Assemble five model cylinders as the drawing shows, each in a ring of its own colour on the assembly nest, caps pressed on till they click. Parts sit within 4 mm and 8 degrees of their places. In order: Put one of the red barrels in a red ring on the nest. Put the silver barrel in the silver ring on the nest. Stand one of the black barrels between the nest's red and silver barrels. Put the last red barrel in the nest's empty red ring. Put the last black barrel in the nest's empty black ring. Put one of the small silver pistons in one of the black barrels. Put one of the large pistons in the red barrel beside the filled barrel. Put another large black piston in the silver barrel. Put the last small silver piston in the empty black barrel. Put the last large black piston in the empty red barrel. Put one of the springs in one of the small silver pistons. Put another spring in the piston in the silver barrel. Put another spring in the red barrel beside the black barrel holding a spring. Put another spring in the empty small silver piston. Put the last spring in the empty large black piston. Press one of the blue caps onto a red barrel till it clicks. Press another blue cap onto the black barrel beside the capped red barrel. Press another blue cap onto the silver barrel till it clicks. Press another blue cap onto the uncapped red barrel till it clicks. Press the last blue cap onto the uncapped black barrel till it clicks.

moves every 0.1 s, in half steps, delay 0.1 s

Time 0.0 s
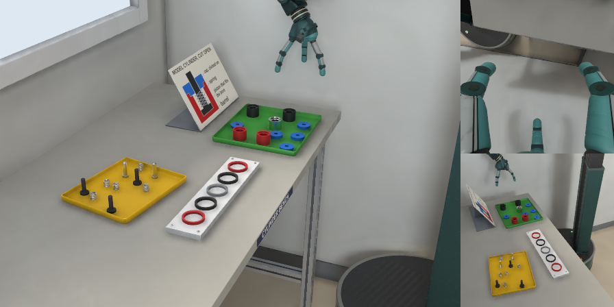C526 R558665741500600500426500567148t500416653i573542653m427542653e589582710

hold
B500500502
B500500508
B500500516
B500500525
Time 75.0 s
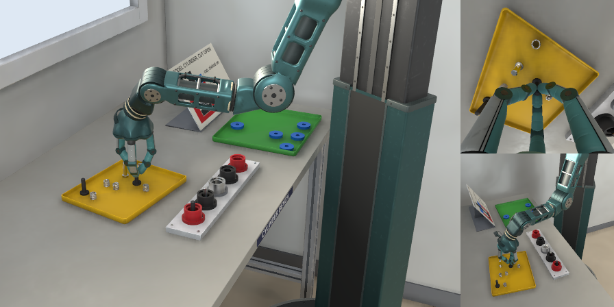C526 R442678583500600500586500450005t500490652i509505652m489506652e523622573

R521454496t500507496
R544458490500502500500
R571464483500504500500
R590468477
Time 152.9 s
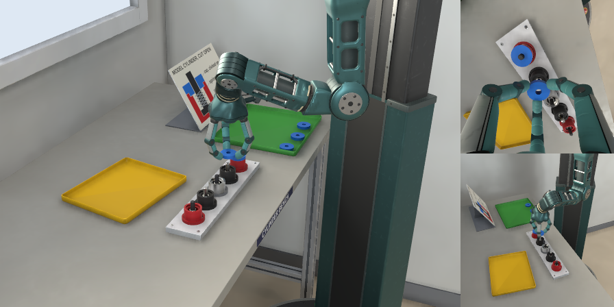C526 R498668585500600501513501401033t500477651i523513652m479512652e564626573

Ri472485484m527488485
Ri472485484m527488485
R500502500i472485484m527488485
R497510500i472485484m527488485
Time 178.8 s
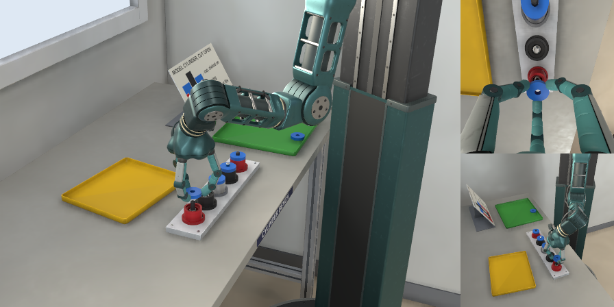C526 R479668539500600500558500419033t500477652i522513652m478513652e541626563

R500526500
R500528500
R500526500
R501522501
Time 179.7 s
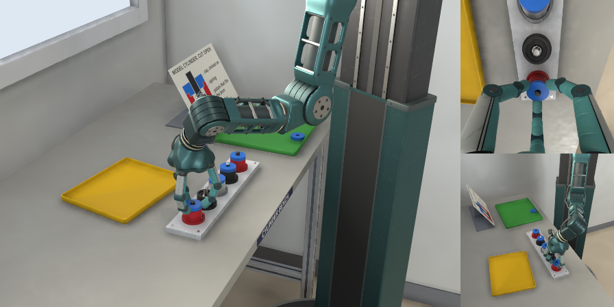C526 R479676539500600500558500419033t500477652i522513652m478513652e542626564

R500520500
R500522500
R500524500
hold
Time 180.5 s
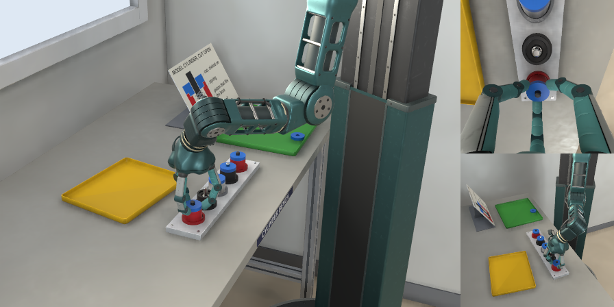C526 R479677539499600500558500419032t500477652i522513651m479512651e542626564

R500492500
R500492500
hold
hold
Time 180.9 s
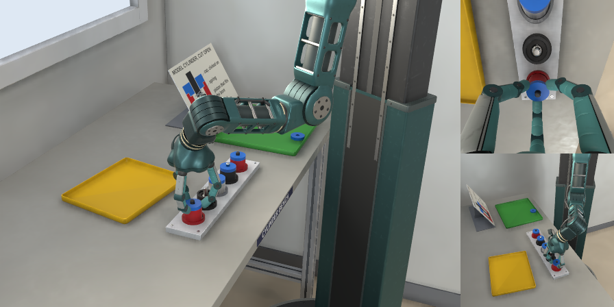C526 R479676539500600500558500419033t500477652i522513651m478512652e542626564

hold
R500504500
R500510500
hold
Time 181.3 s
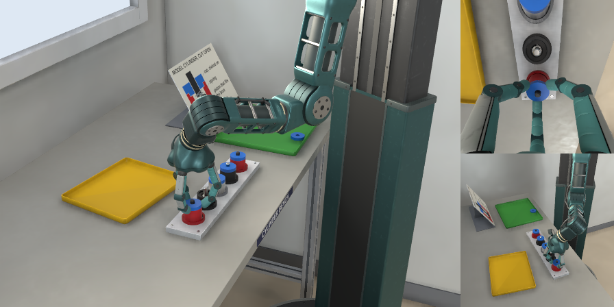C526 R479676539500600500558500419033t500477652i522513651m478512652e542626564

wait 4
Rt500510496i486492494m514492494
R500500500t500499500i499500500m501500500
Ri501500500m499500500
R500500500t500499500i501501500m499501500
Rt500499500i501501500m499501500
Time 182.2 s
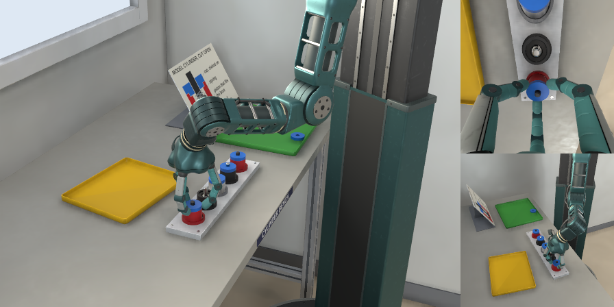C526 R479677539500600500558500419037t500474652i524514652m476514652e542626564

Rt500498500i502501500m498501500
Rt500493500i505503500m495503500
hold
R500496500i503502500m497502500
R500478500
R499464501
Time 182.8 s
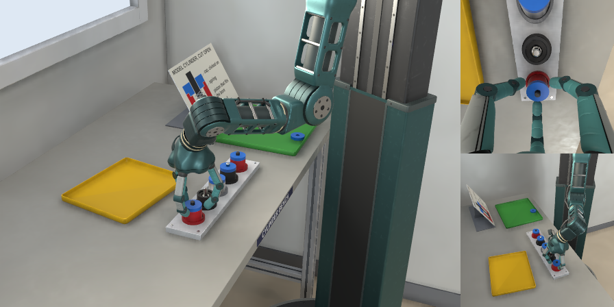C526 R479676539500600500558500419049t500468652i528516652m472516652e542626564

R500472500
R500490500
hold
hold
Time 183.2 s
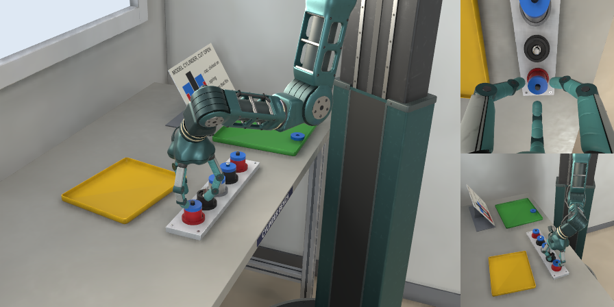C526 R479671539500600500558500419049t500467652i529516652m472516652e542626564

R506486511500502500500t500505500i496498500m504498500
R516474527500506500500t500511500i491495500m509495500
R530474549500510500500t500512500i490494500m510494500
R543480568500514500500t500512500i490494500m510494500
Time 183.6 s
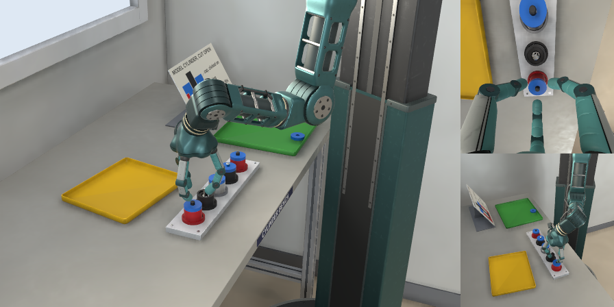C526 R481668543500600500556500417037t500474652i524514652m476514652e543626565

R553486586501516499500t500505500i492496500m507496500
R558488595501518499500t500506498i493496497m507496497
R558492597500522500500t500502500i499499500m501499500
R558494597500526500500t500501500i499499500m501499500
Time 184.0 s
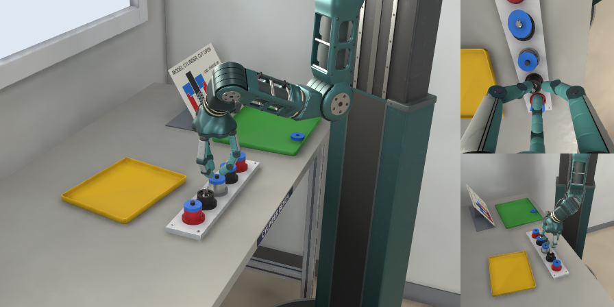C526 R492665561500600500546500411017t500483652i514508651m486508651e554627573

R557496593501530499500t500507497i490494496m509495496
R555498589503536500500t500501501i500500501m500500501
R553502586503538500500t500502499i498499499m502499499
R553504586501536499500t500507497i492495495m509495495
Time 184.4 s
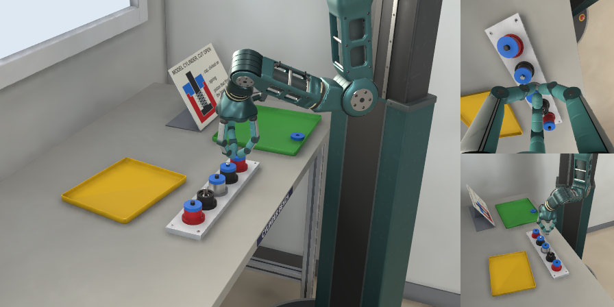C526 R504664580500600499524499403009t500487651i510506650m489506650e569625576

R554506590501524499500t500501500i499500500m501500500
R557508596503512500500t500506498i492496497m507496497
R557510596503502500500t500495503i505503504m495503504
R555510592503498500500
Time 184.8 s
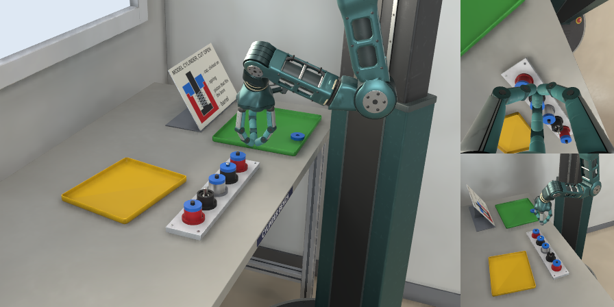C526 R516665599500600499509499400001t500491650i507504649m492504649e579623567

R554510590503500500500
R553512592503506500500
R553514597503512500500
R556516600503514500500
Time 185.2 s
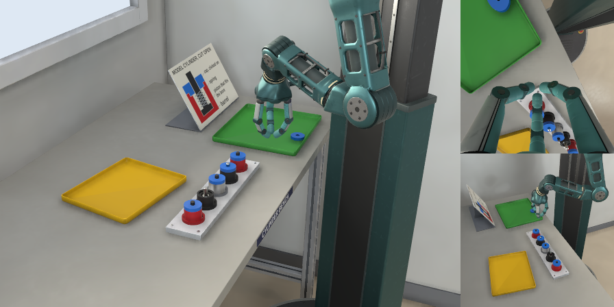C526 R528668617500600499506499400011t500486652i512507652m488507652e573622552

R560516602503516500500
R560518602501518499500
R555520595501518499500
R548520585501516499500
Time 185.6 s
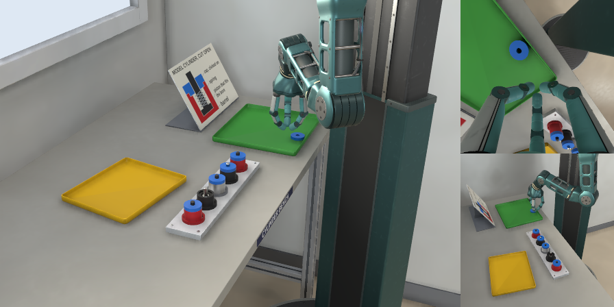C526 R540671638500600499494499400011t500486652i512507652m488507652e558625556

R538520566501512499500
R527520547501510499500
R514516525
hold
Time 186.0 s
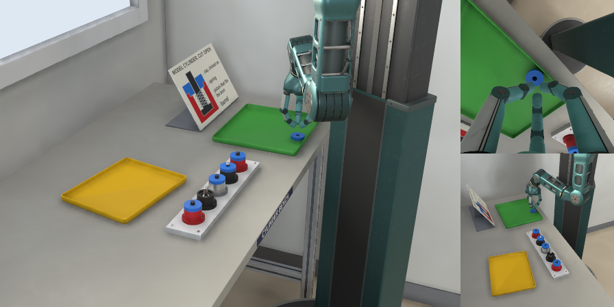C526 R548675650500600499485499401012t500486652i512507652m488507652e554627567

hold
hold
R499518501
R500534503
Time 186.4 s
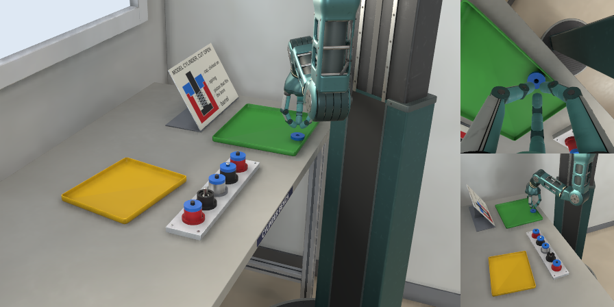C526 R548676650500600500485500401012t500486652i512507652m488507652e553627568

R500536500
R500526500
R496514501
R493506504
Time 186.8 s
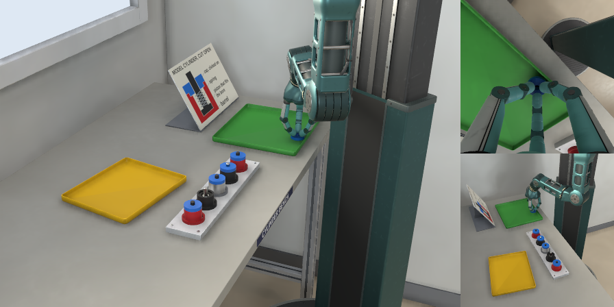C526 R548683651500600500485500401011t500486652i512507652m488507652e554627568

R482504510
R472504514
R466504517
R468504516t500499501
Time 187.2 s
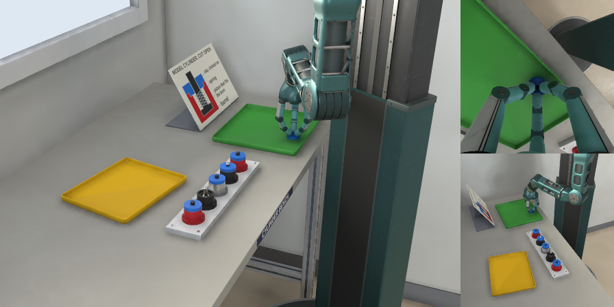C526 R544683653500600500485500401011t500486652i512507652m488507652e553627570

R477504509i501501501m499501501
Rt500498501
hold
hold
R503496497t500493501i506503501m494503501
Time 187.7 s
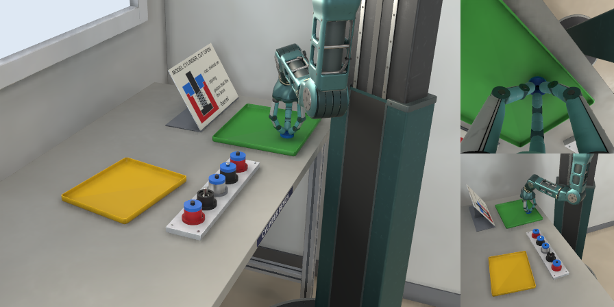C526 R540682655500600500486500401011t500486652i512507652m488507652e553627573

R504488496500500500500t500486500i512507500m488507500
R504484499t500482500i516509500m485509500
R500486500m487507499
R500492500
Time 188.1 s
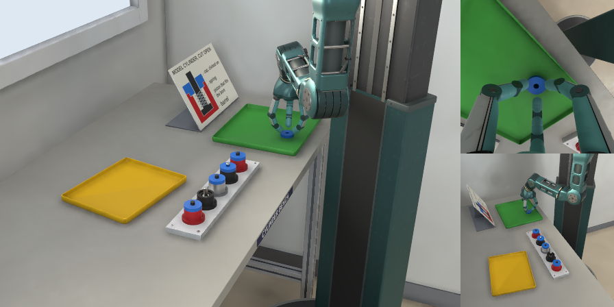C526 R541680654500600500486500401039t500471653i523514653m477513653e553627572

R500496500t500498500m497502500
hold
hold
hold
R499514501
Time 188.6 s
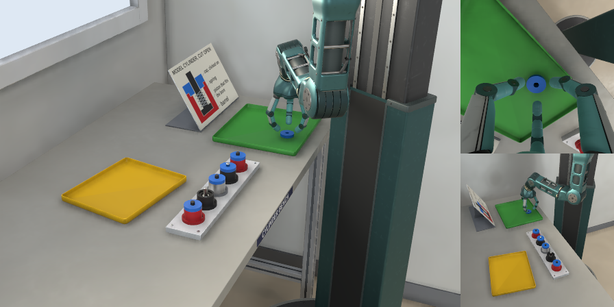C526 R541680654500600500486500401049t500467653i529516653m472516652e553627572

R497528503
R499530501
R499522501
R500512500
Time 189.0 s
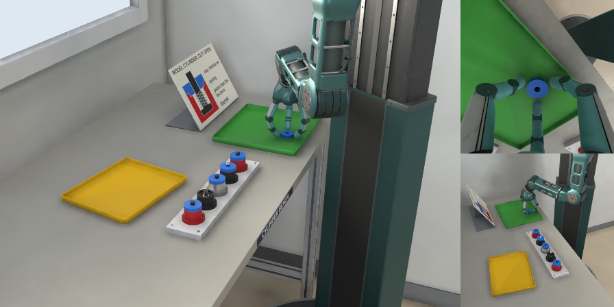C526 R540684655500600500486500401049t500467653i529517653m472516652e553627573

hold
hold
Rt500506500i495497500m504498500
R500502500
Rt500506500m504498500
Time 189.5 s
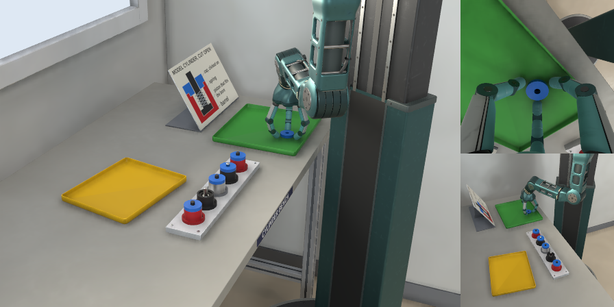C526 R541685655500600500486500401045t500470653i527516653m473516652e553627573

Rt500506500i495497500m504498500
Rt500506500i495497500m504498500
Rt500503500m504498500
Rt500505498i494497498m506497498
Rt500513494i484491492m516491492
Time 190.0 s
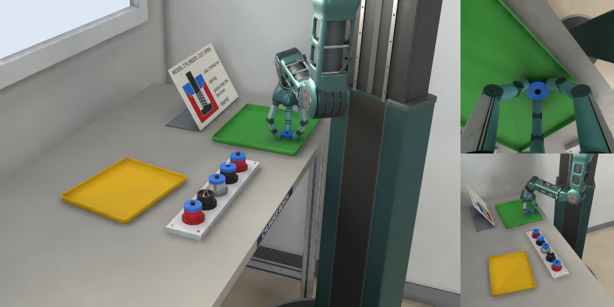C526 R541685655500600500486500401036t500475653i523513653m476514653e553627573

Rt500521490i475485485m525486486
Rt500522489i473484484m527485484
R500498500m526485485
R500482500i474485485
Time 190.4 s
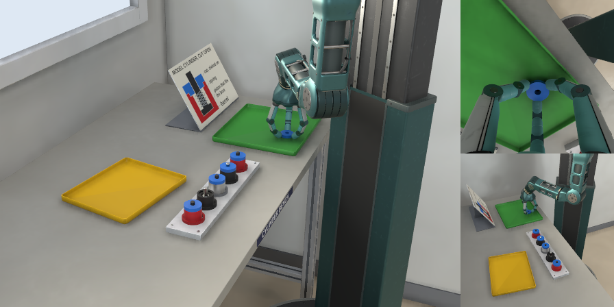C526 R540685655500600500486500401033t500477652i522512652m478513652e553627573

R499462496
R489456480500494500500
R479462459500486500500
R467468436500476500500
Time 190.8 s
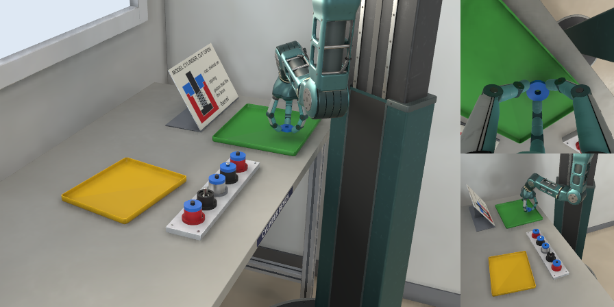C526 R540679653500600500487500401033t500477652i522512652m478513652e553627571

R457470418500470500500
R452470410499468501500
R450472408499468501500
R449474407497466500500
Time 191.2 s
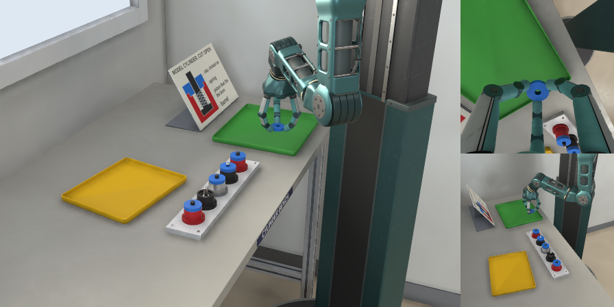C526 R531673638500600501506501400033t500477652i522512652m478513652e558626560

R449476407497466500500
R449478407499466501500
R447478405499468501500
R447480405499474501500
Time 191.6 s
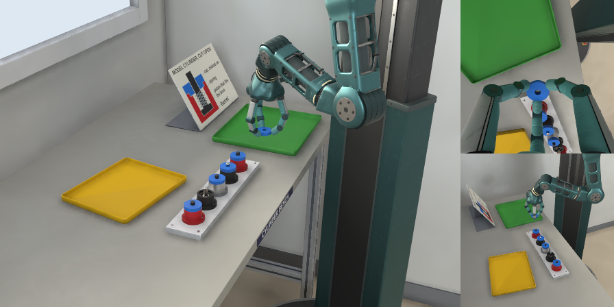C526 R521667618501600501530501405033t500477652i522512652m478513652e570623554

R447482405499480501500
R446490404499488501500
R446498404497494500500
R447502408497488500500
